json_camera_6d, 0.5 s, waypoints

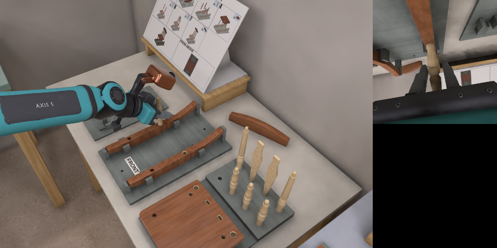R -72 -38 1016, 60 10 79, -62 -56 54, 31. Base. Camera 1514, 0 -68 -73
{"arm": {"position": [-0.072, -0.038, 1.016], "rotation": [-0.500, 0.820, 0.279, -0.624, -0.564, 0.540], "gripper": 0.031}, "base": [0.000, 0.000, 0.000]}

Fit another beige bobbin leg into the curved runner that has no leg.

{"arm": {"position": [-0.072, -0.038, 1.015], "rotation": [-0.499, 0.819, 0.283, -0.624, -0.566, 0.539], "gripper": 0.040}, "base": [0.000, 0.000, 0.000]}
